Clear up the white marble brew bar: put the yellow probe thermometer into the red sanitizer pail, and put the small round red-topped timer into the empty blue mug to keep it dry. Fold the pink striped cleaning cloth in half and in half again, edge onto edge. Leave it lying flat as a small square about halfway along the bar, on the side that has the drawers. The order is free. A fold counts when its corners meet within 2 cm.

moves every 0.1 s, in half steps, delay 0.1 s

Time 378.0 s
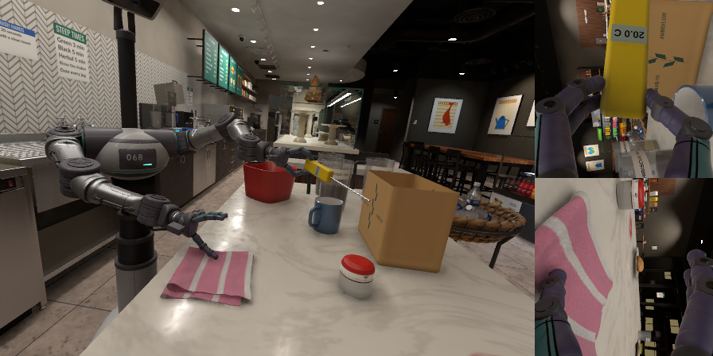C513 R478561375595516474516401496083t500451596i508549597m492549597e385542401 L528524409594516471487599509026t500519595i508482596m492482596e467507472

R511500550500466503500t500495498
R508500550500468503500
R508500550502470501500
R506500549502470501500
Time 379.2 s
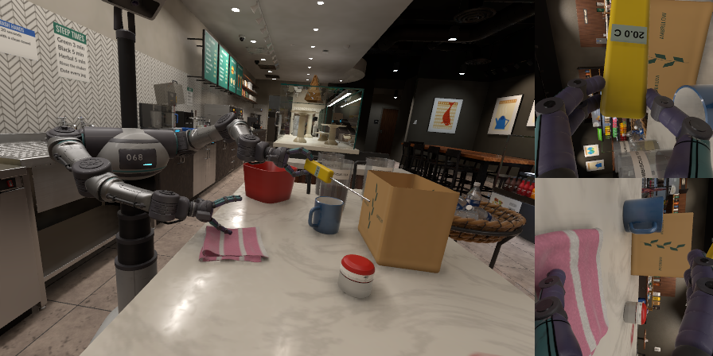C513 R482561405591521536519402508083t500450596i508549597m492549597e391543407 L528524409594516471486599509026t500519595i508482596m492482596e467507472

R489470502500500500500
R475456494500504500500t500498499
R460450490500506500500t500503502
R437462484501508498500t500504502
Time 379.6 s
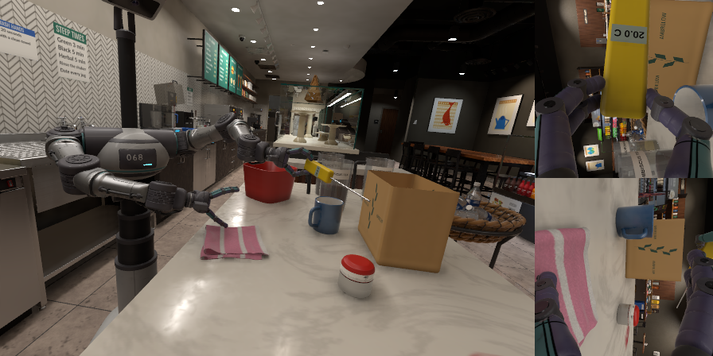C513 R478554405591521535519402508083t500445594i508549597m492549597e386540401 L528524409594516471486599509026t500519595i508482596m492482596e467507472

R419476478501508496500t500504502
R406482476502508494500
R402484475502508494500
R402486475501508496500
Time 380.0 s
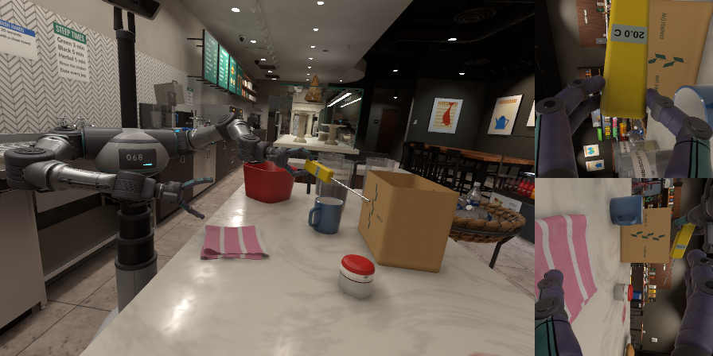C513 R461549400594518529517402506083t500449596i508549597m492549597e368535388 L528524409594516471487599509026t500519595i508482596m492482596e467507472

R403484474501508496500
R403484474501508496500
R403486474502508494500
R403484474502508494500
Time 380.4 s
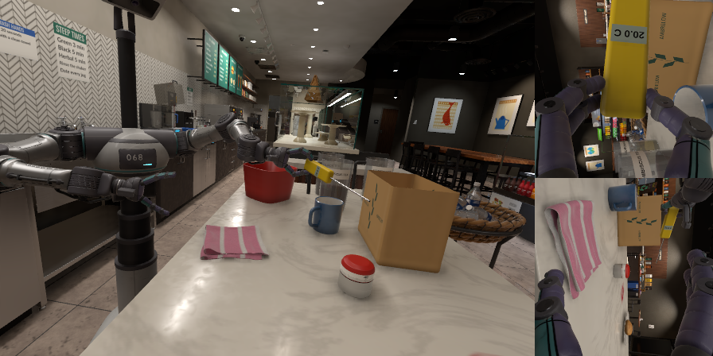C513 R438546392596514522513401503083t500450596i508549597m492549597e341534383 L528524409594516471487599509026t500519595i508482596m492482596e467507472

R404486475501508496500
R419488478501508496500
R437490484
R464494491501502498500 Li500525489
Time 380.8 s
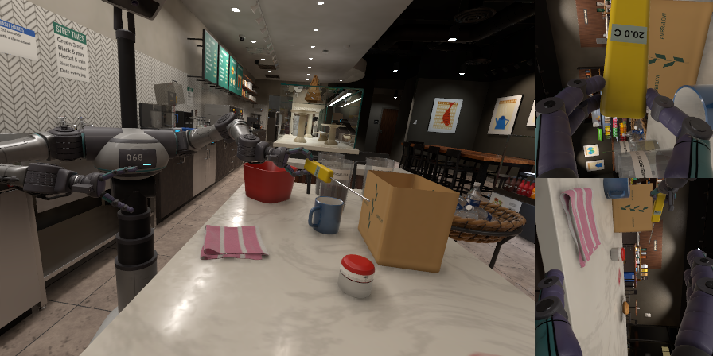C513 R420543387598511517511401502083t500450596i508549597m492549597e323535387 L528524409594516471487599509026t500519595i508482596m492482596e467507472

hold
hold
hold
R500504500 L499502502
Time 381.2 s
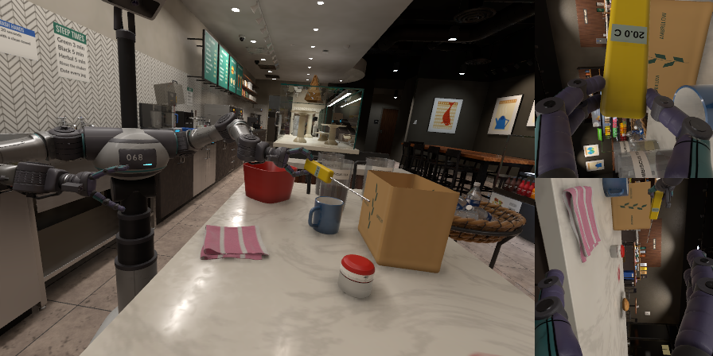C513 R419543387598510517510401502083t500450596i508549597m492549597e322535388 L528524409594516471486599509026t500519595i508482596m492482596e467507472

R500516500e501510498 L499514502e503520502
R500532500e501526498 L500532500e502538501
R500544500e500542500 L500546500e500548500
R498552499e500552500 L500552500e501548498
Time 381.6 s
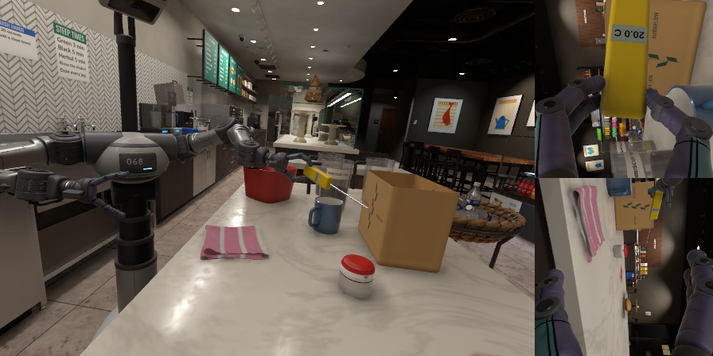C513 R419549387598510517510401501083t500450596i508549597m492549597e322540388 L528531409594516471486599509026t500519595i508482596m492482596e467513472

R500550500e500550500 L499548502e500546500
R500546500e500546500 L500546500e500544500
R499542502e500542500 L500542500e500542500
R499536502e500538500 L498536499e500540500
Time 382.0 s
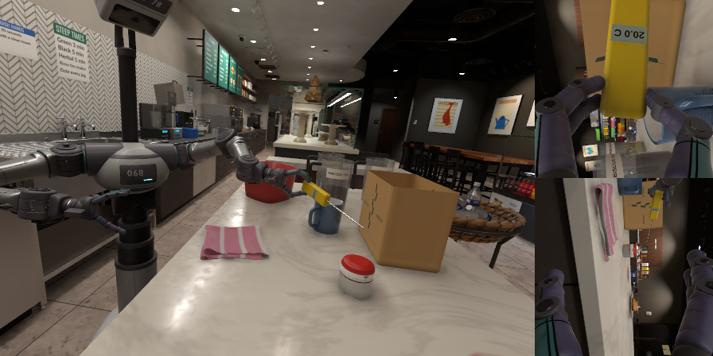C513 R419560387598510517510401502083t500450596i508549597m492549597e322551388 L528541409594516471486599509026t500519595i508482596m492482596e467523472

R500526500e500530500 L499524502e499534502
R500510500e501512498
Re500504500
hold
